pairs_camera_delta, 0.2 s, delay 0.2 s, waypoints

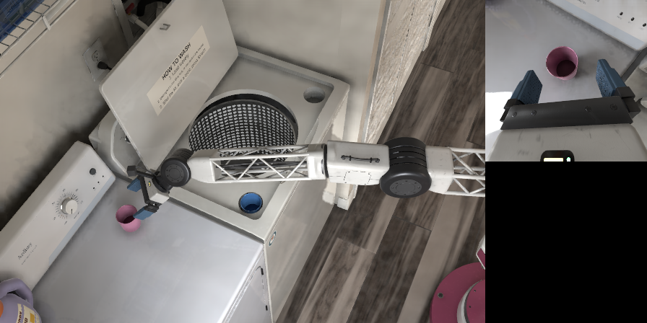R -320 121 1639, -74 55 39, -29 -78 55, 94. Camera 1497, -8 -56 -83

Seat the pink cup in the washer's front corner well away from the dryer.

position x=-18 y=+24 z=+12 rotation rx=+0.1 ry=+0.0 rz=+0.0
